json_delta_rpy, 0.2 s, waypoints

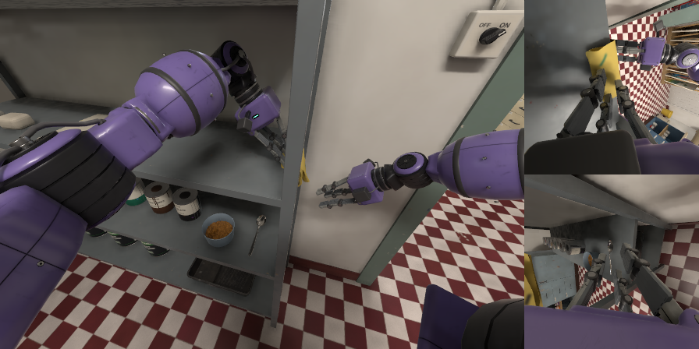R 518 -447 775, 62 36 -69, -60 -35 -72, 22. L 572 -318 949, -35 -45 -82, -51 -64 57, 14. Camera 213 -42 1231, 68 -38 -62, -48 -87 0

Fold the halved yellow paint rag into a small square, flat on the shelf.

{"right": {"position": {"x": 0.2, "y": -0.1, "z": -0.2}}, "left": {"position": {"x": -9.8, "y": -9.3, "z": -2.0}, "rotation": {"roll": 0.2, "pitch": 0.4, "yaw": -1.0}, "grip": 0.12}}
